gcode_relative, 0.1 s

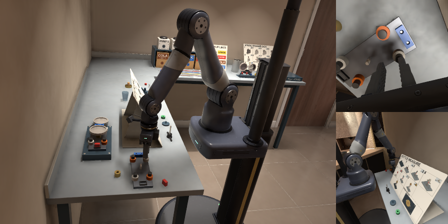R 410 128 63, 0 0 -100, -29 -96 0, 26. Base. Camera 554 989 676, -22 -88 -43, -98 19 11

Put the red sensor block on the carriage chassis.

G91 G1 X-5.4 Y9.9 Z0.2 A-0.1 B0.0 C-4.0 S26.0
